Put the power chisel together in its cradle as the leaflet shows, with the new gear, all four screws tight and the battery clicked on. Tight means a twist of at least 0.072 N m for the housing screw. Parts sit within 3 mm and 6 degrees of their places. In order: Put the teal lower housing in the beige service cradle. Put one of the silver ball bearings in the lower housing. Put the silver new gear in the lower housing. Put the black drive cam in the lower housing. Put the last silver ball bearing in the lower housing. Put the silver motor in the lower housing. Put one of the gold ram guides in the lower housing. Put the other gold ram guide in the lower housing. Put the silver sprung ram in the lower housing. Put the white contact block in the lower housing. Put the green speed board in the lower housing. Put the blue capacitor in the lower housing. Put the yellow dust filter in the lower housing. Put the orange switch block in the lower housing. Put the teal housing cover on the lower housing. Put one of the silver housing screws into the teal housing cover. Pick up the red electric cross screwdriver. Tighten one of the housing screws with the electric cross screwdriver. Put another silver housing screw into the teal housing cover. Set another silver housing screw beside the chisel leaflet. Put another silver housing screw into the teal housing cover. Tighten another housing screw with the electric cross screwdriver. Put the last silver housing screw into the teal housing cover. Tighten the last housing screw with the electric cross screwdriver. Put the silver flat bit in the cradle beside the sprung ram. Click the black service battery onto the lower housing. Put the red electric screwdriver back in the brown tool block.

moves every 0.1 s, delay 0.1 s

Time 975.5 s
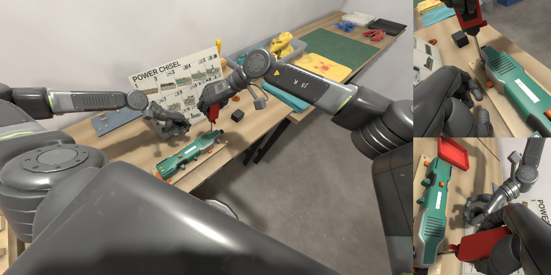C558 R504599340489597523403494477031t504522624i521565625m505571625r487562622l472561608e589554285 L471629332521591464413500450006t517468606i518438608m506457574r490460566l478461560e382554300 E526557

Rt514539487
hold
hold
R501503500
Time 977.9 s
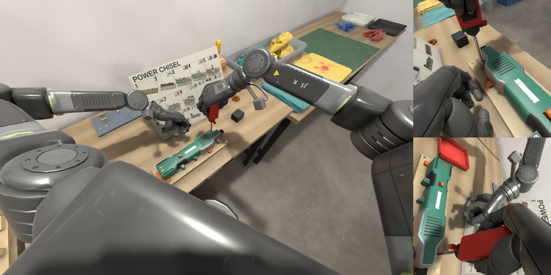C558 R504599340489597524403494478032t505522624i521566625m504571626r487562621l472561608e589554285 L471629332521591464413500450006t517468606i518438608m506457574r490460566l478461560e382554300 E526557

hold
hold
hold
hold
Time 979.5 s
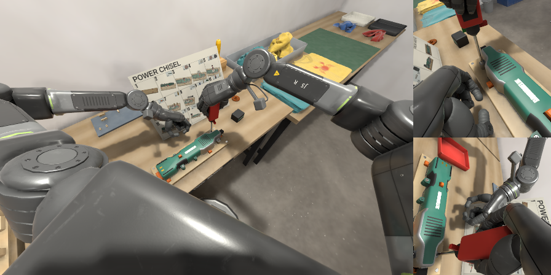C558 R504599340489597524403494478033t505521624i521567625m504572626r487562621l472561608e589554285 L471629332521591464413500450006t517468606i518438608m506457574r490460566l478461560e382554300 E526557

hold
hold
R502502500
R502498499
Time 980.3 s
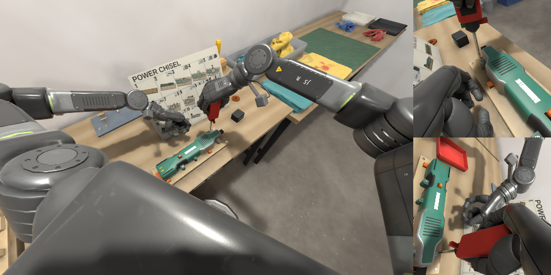C558 R505594340489597523403494478034t509521624i522568626m504572626r487560621l472561608e589551285 L471629332521591464413500450006t517468606i518438608m506457574r490460566l478461560e382554299 E526557

R499477498
R499478499t505541485
R499485499
hold
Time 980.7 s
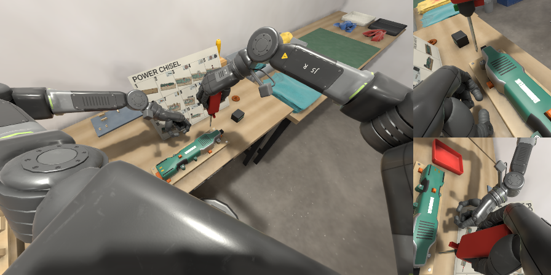C558 R504588340489597523403494478034t508521624i522568626m504572626r487560621l472561608e588547285 L471629332521591464413500450006t517468606i518438608m506457574r490460566l478461560e382554299 E526557

hold
hold
R496498490500498500500t505541485m501484495
R490498482500497499500
R483498474500495499500
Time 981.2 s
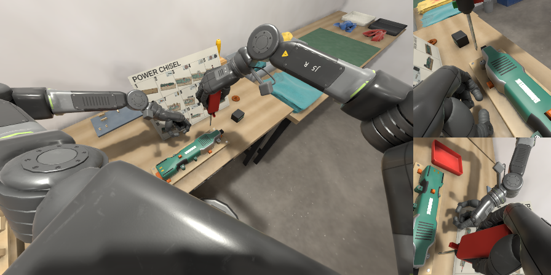C558 R503588338489597522403494476034t507521624i522568626m505572626r487561621l472561608e588547285 L471629332521591464413500450006t517468606i518438608m506457574r490460566l478461560e382554299 E526557

R479498470499493498500
R477498467499493498500
R476498467499493499500
R477499468499493499500
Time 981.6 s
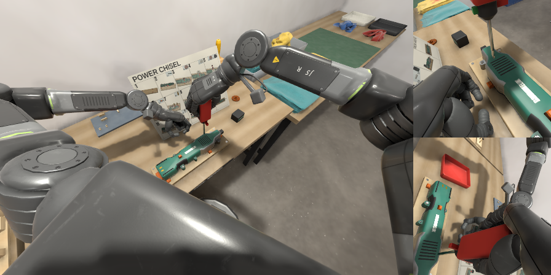C558 R493588324489597520406496467034t506521624i522567626m505572626r487561621l472561608e586545286 L471629332521591464413500450006t517468606i518438608m506457574r490460566l478461560e382554299 E526557

R478499468499494499500
R479498467
R479497465
R479497465500499500500t505541485
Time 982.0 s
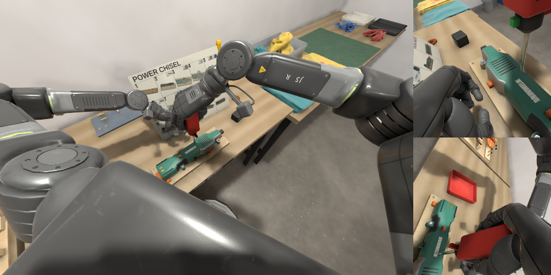C558 R485588313489598519408497462034t506521624i522567626m505572626r487561621l472561608e582542287 L471629332521591464413500450006t517468606i518438608m506457574r490460566l478461560e382554299 E526557

R480500466
R483508471
R487514477
R493516487
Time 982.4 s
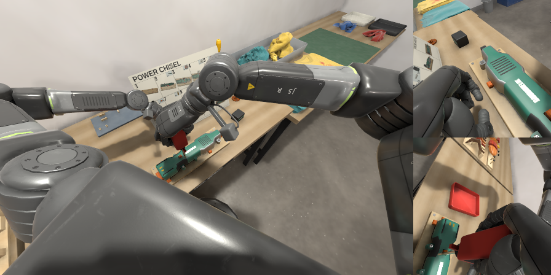C558 R477590300490598519408498461033t505521624i522567626m505572626r487562621l472561608e579539289 L471629332521591464413500450006t517468606i518438608m506457574r490460566l478461560e382554300 E526557

R498514495
R502507499
hold
hold
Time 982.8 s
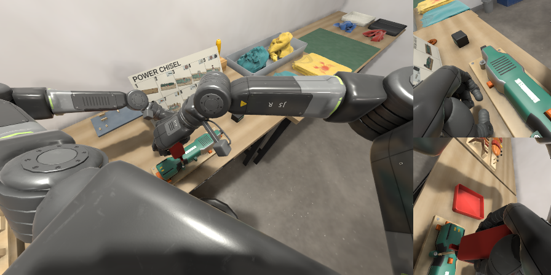C558 R476595298489598519408497461033t505521624i522567626m505572626r487562621l472561608e578541289 L471629332521591464413500450006t517468606i518438608m506457574r490460566l478461560e382554299 E526557

hold
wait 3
R501499500
hold
hold
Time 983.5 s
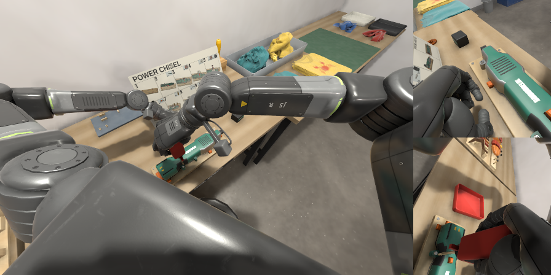C558 R476595298489598519408497461033t505521624i522567626m505572626r487562621l472561608e578541289 L471629332521591464413500450006t517468606i518438608m506457574r490460566l478461560e382554300 E526557

hold
R501498497
R501499496
R501499496
R500500497
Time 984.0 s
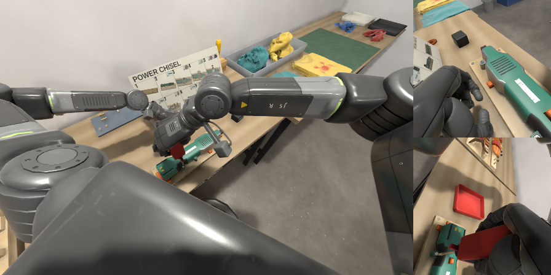C558 R476596297489598519408497461033t505521624i522567626m505572626r487562621l472561608e578541289 L471629332521591464413500450006t517468606i518438608m506457574r490460566l478461560e382554300 E526557

R500500498
hold
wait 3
R501500499
R500501499
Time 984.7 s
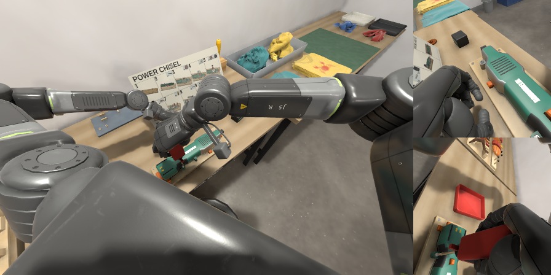C558 R475596297489598519408497461033t505521624i522567626m505572626r487562621l472561608e578541289 L471629332521591464413500450006t517468606i518438608m506457574r490460566l478461560e382554300 E526557

R500501499
R500501499t508541486
R501501500
R501501500
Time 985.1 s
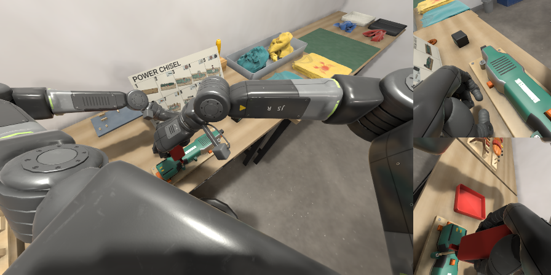C558 R475597297489598518408497461033t505521624i522567626m505572626r487562621l472561608e578542289 L471629332521591464413500450006t517468606i518438608m506457574r490460566l478461560e382554300 E526557

hold
hold
hold
R501499498
hold
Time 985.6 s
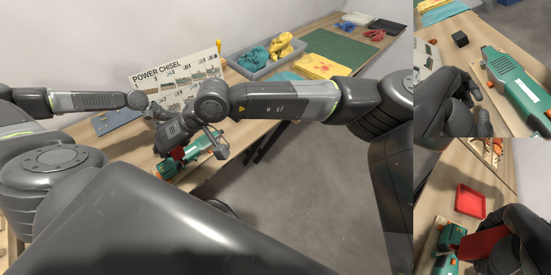C558 R475598297489598519408497461033t505521624i522567626m505572626r487562621l472561608e578542289 L471629332521591464413500450006t517468606i518438608m506457574r490460566l478461560e382554300 E526557

R501500499
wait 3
R501500499
R501501499
hold
R501502499
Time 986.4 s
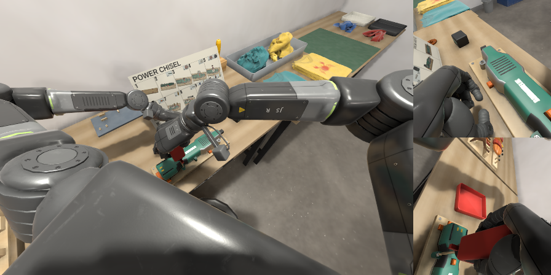C558 R475598297489598519408497461033t505521624i522567626m505572626r487562621l472561608e578543289 L471629332521591464413500450006t517468606i518438608m506457574r490460566l478461560e382554300 E526557

hold
hold
hold
hold
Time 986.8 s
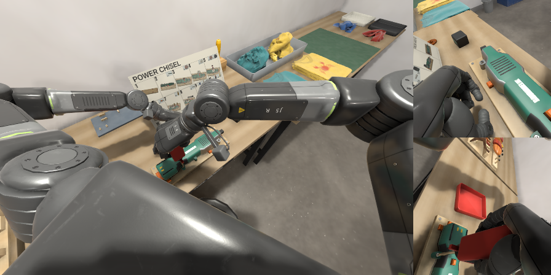C558 R475599297489598519408497461033t504521624i522566626m505572626r487562621l472561608e578543289 L471629332521591464413500450006t517468606i518438608m506457574r490460566l478461560e382554300 E526557

hold
R501504500
hold
R502505500
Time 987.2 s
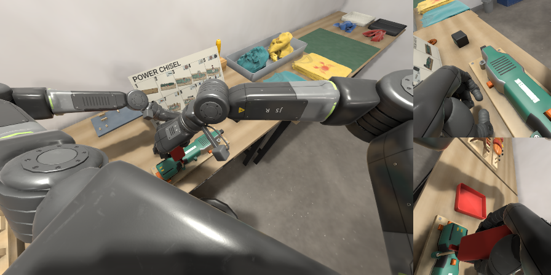C558 R475599298489598519408497461033t504521624i522566625m505572626r487562621l472561608e577543289 L471629332521591464413500450006t517468606i518438608m506457574r490460566l478461560e382554300 E526557

hold
hold
hold
Re499510501
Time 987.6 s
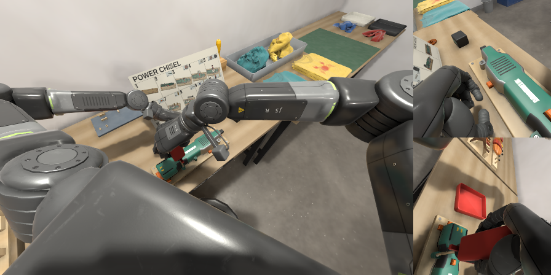C558 R475599298489598519408497461033t504521624i522566625m505572626r487562621l472561608e577543290 L471629332521591464413500450006t517468606i518438608m506457574r490460566l478461560e382554300 E526557

R503506500t510541486m499484495
R503506499e499515501
hold
R502506500
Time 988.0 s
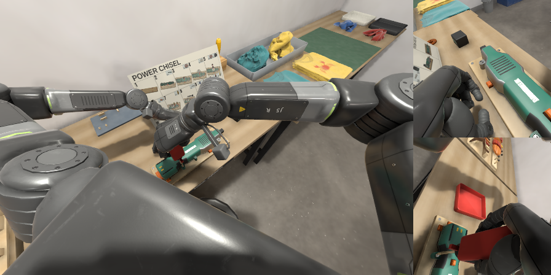C558 R475598297488597519408496461033t504521624i522566625m505572626r487562621l472561608e578546290 L471627332521591464413500450006t517468606i518438608m506457574r490460566l478461560e382553299 E526557

hold
hold
hold
hold
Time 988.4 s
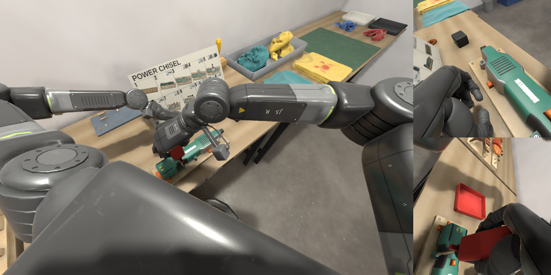C558 R475598297488597519408497461033t504521624i522566625m505572626r487562621l472561608e578546290 L471628332521591464413500450006t517468606i518438608m506457574r490460566l478461560e382553299 E526557

Rt511541486
hold
R502506499
hold
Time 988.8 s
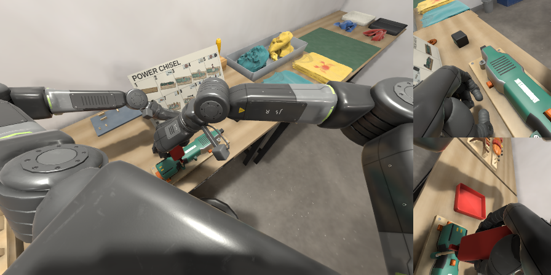C558 R475598298488597519408497461033t504521624i522566625m505572626r487562621l472561608e578546290 L471628332521591464413500450006t517468606i518438608m506457574r490460566l478461560e382553299 E526557

hold
hold
hold
hold
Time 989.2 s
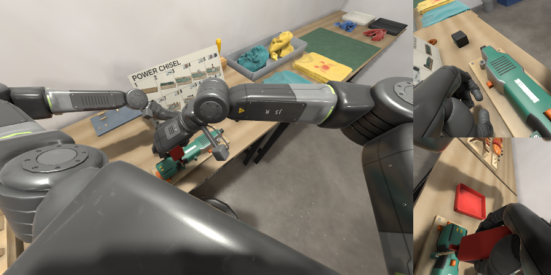C558 R475598297488597519408497461033t504521624i522566625m505572626r487562621l472561608e578546290 L471628332521591464413500450006t517468606i518438608m506457574r490460566l478461560e382553299 E526557

R502506500
hold
hold
hold
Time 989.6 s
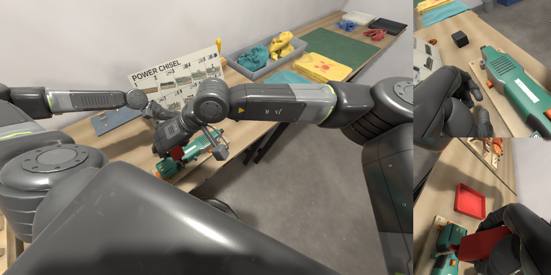C558 R474598298489597519408497461033t504521624i522566625m505572626r487562621l472561608e578546290 L471628332521591464413500450006t517468606i518438608m506457574r490460566l478461560e382553299 E526557

hold
R502506499t512542486
hold
hold
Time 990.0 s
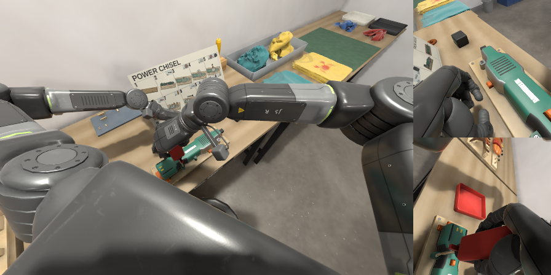C558 R474598297489597519408497461033t505521624i522566625m505572626r487561621l472561608e577546290 L471628332521591464413500450006t517468606i518438608m506457574r490460566l478461560e382553299 E526557

hold
hold
hold
hold
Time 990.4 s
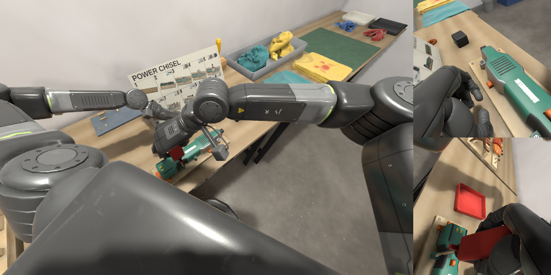C558 R474598297489597519408497461033t505521624i522566625m505572626r487561621l472561608e577546290 L471628332521591464413500450006t517468606i518438608m506457574r490460566l478461560e382553299 E526557

R502501499 Le501495502
R502496500
R502491501
R503486500
